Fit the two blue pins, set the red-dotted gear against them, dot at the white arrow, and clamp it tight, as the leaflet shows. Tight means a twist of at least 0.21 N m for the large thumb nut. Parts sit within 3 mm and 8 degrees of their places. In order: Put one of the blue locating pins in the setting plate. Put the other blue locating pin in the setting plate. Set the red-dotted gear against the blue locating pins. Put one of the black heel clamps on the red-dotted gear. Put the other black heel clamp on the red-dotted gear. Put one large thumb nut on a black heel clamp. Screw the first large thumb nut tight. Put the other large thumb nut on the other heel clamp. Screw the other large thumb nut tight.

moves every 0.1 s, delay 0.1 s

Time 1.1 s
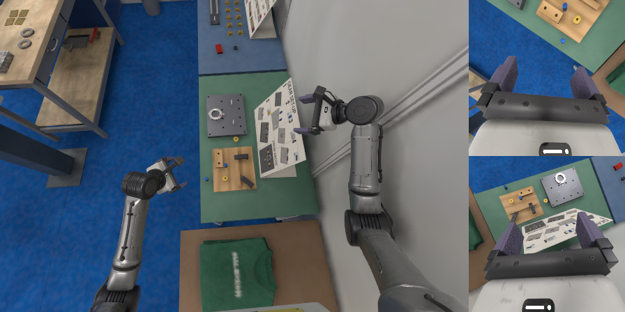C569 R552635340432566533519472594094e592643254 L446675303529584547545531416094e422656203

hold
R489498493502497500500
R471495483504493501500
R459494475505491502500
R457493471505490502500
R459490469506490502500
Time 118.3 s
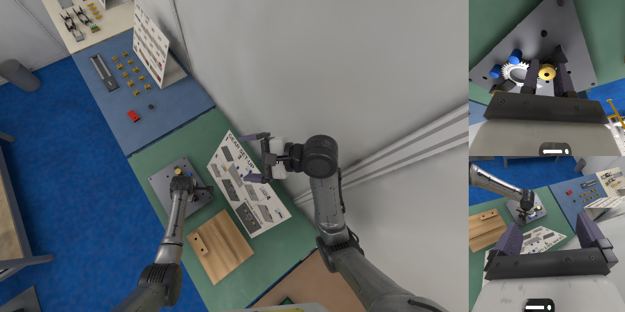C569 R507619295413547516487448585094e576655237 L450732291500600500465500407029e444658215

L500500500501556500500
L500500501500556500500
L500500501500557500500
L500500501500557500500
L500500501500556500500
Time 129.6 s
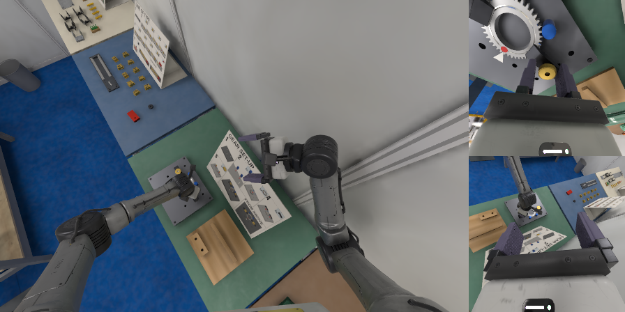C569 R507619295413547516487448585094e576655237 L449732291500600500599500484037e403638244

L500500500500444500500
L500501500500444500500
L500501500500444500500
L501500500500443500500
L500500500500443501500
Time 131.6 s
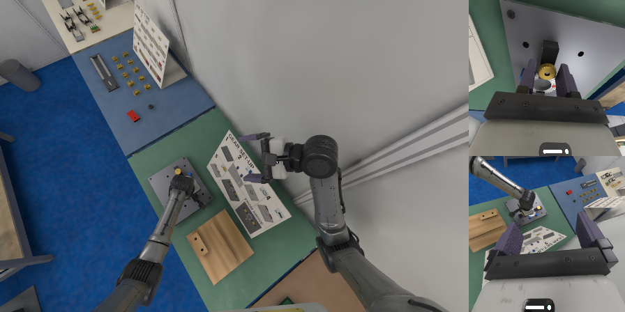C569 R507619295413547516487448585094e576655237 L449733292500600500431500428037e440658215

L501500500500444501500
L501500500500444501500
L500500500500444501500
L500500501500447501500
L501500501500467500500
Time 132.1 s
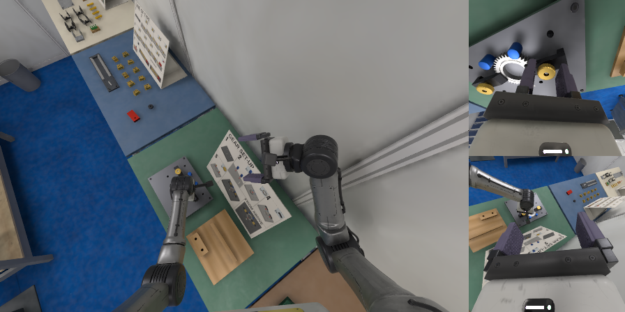C569 R507619295413547516487448585094e576655237 L449733291500600500527500404037e457658215

L500499500500488500500
hold
L500500500500500501463
hold
L500500501
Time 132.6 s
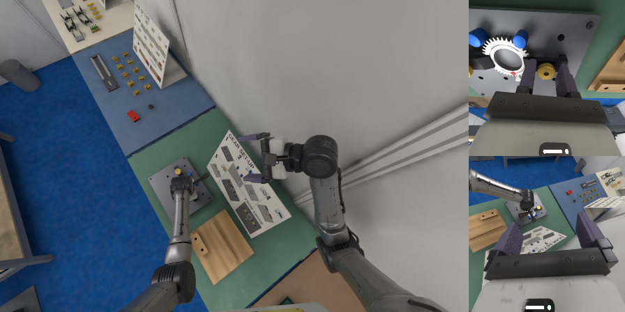C569 R507619295413547516487448585094e576655237 L450733291500600500546500411037e459657216

hold
hold
hold
L500500500500504499500
L500500500500523499500
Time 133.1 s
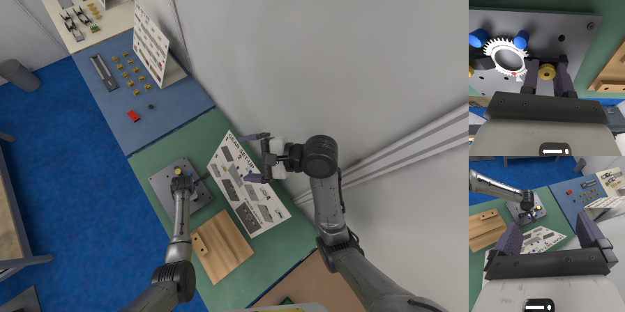C569 R507619295413547516487448585094e576655237 L449733292500600500545500411029e458657216

L500500500500544500500
L500500500500555500500e468503497
L500500500500557500500
L500500500500557500500
L500500500500557500500
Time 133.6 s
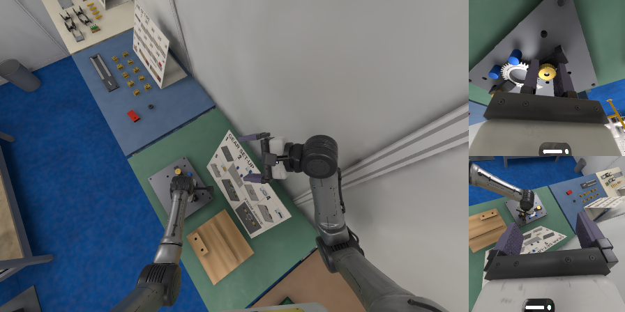C569 R507619295413547516487448585094e576655237 L450733291500600500464500407029e444658215

L500500500500557500500
L500500501500557500500
L500500501500557499500
L500500501500557499500
L500500501500556500500e470492512
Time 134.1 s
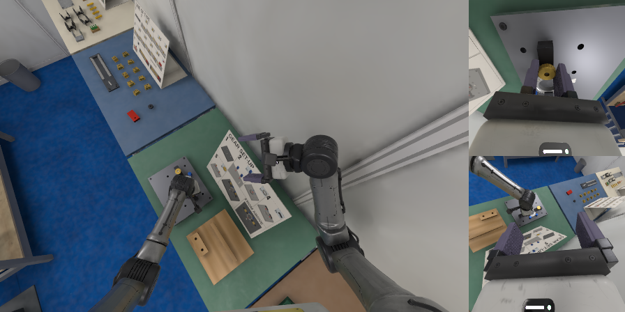C569 R507619295413547516487448585094e576655237 L450733291500600500401500484029e428656219

L500500501501556500500
L500500501501557500500
L500500501500557500500
L500500501500557500500
L500500501500557500500
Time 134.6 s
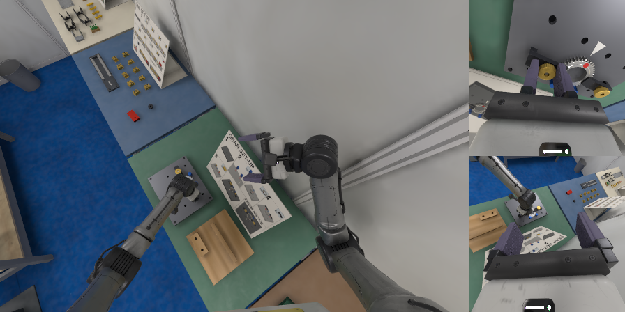C569 R507619295413547516487448585094e576655237 L449733291500600500436500577029e416651226

L500500500500557500500
L500500500500556500500
L500500500500556500500
L500500500500557500500
L501500500500557499500
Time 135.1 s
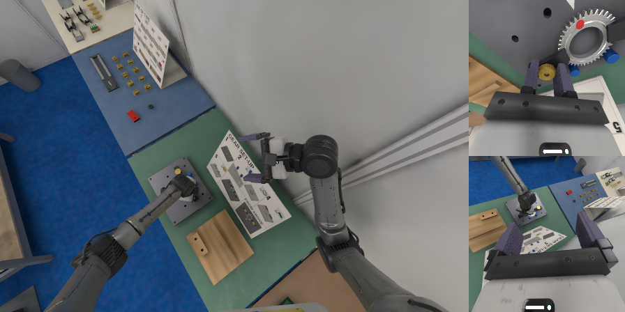C569 R507619295413547516487448584094e576655237 L449733291500600500533500595029e408646234

L500500500500557499500
L500500500500558500500
L500500500500555500500
L500499500500535500500
L500499500500513500500
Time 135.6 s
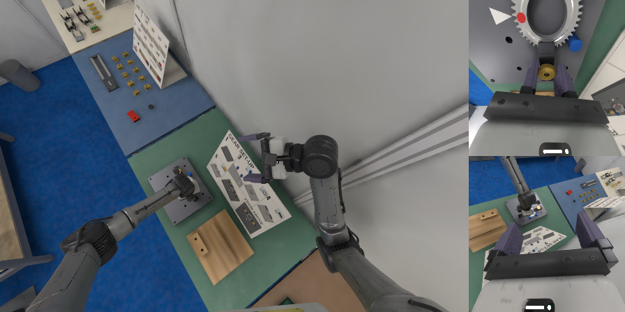C569 R507619295413547516487448585094e576655237 L450733291500600500597500526030e404640242

hold
hold
hold
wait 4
L500499500500513500500
L500499500500522500500
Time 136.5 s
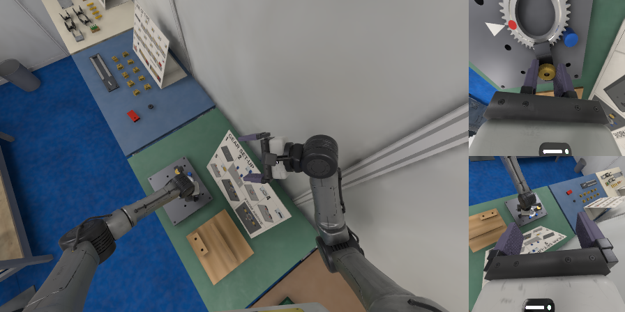C569 R507619295413547516487448585094e576655237 L450733291500600500598500520029e404640242

L500499500500518500500
hold
L500499500
hold
L500499500500502500500
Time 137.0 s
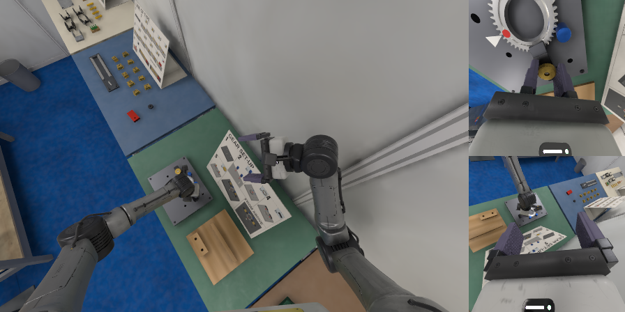C569 R507619295413547516487448585094e576655237 L450733291500600500600500500029e404639243

L500499500500512500500
L500499501500521500500
L500499501500517500500
hold
hold
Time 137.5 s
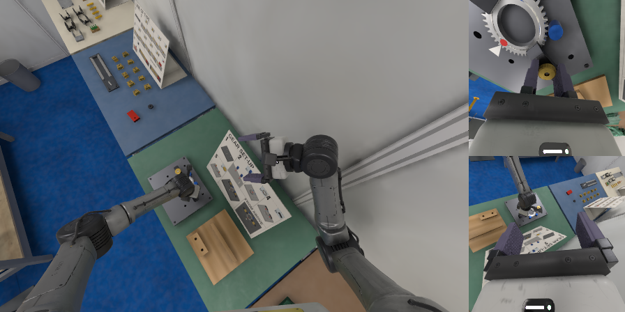C569 R507619295413547516487448585094e576655237 L450733291500600500598500480029e403638245

L500499500500501500512
hold
hold
hold
hold
hold
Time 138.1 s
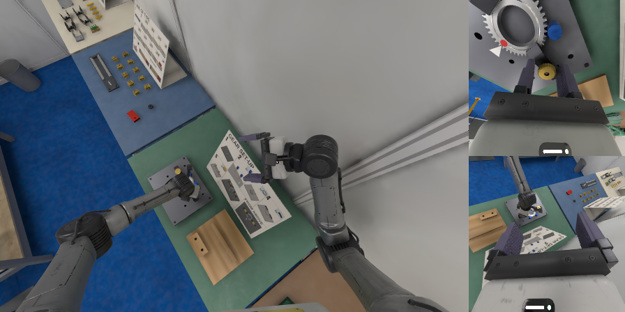C569 R507619295413547516487448584094e576655237 L450732292500600500598500479041e403637245

L500498500
L499489501503499500500
L499479502506497499500
L497476503510495498500
L496478505513494497500
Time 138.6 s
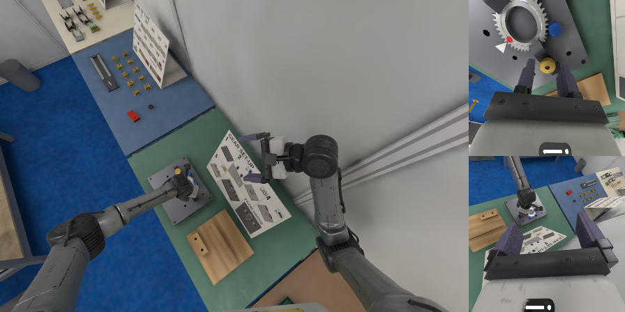C569 R507619295413547516487448585094e576655237 L449725292501600509598500483041e397635243

L494480506515494498500
L493480507516494498500
L491481507516493498500
L490481507516493498500
L489481505516493499500
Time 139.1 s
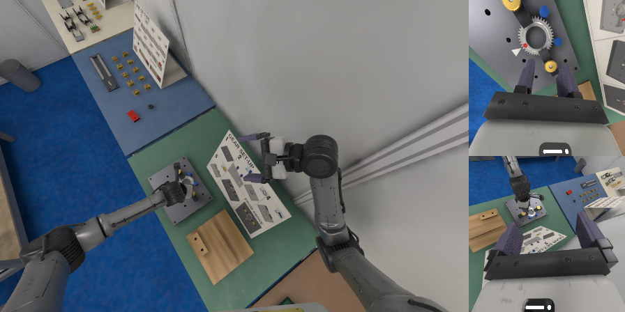C569 R507619295413547515487448585094e576655237 L445715296502593536600500495041e388633234

L488482502516494500500
L489485496516494500500
L492489492515494500500
L496494493509496500500
L499498497
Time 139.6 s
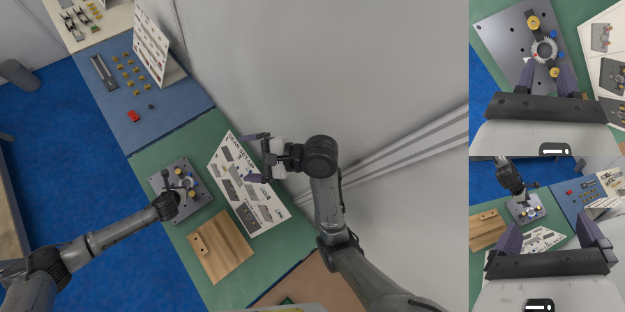C569 R507619295413547515487448585094e576655237 L440708294498581558600500505041e383634223

L500499500
hold
hold
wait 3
L500501500
hold
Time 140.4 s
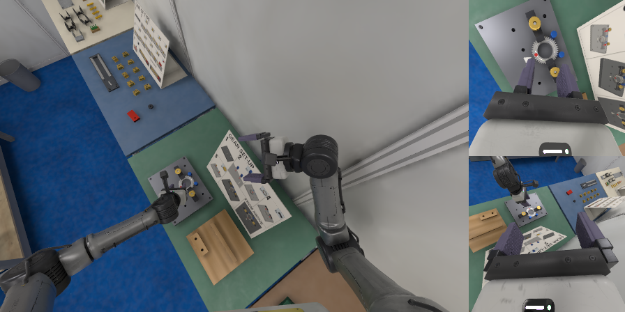C569 R507619295413547516487448585094e576655237 L440707294497581558600500505041e383634222

hold
hold
hold
hold
hold
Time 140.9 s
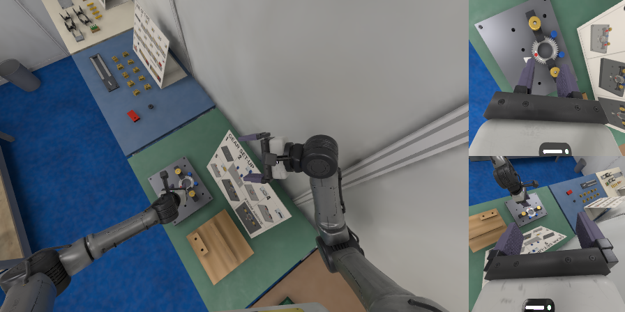C569 R507619295413547516487448585094e576655237 L440708294497581558600500505041e383634222

hold
hold
hold
hold
hold
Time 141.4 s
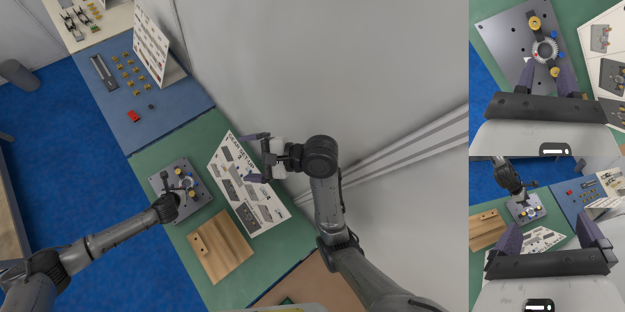C569 R507619295413547516487448585094e576655237 L440708294497581558600500505041e383634222

done
